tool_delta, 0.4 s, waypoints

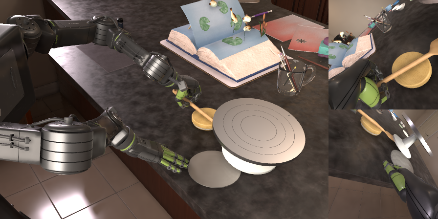R -50 808 848, 2 100 -1, 98 -1 22, 29, tips 55 104 74, 26 141 100, 4 155 100, -18 147 95, -40 121 88. L 79 764 1123, 9 99 8, -79 12 -60, 0, tips 19 -36 105, 19 -55 106, 7 -45 62, -10 -43 56, -22 -41 51. Camera 794, -1 57 82, 100 1 0

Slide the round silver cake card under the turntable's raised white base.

R492521502501500500499t500500500i501503495m500497503r500500500l500502497 L498501503500499500500t503480489i505520485m500500500r500500500l501501501
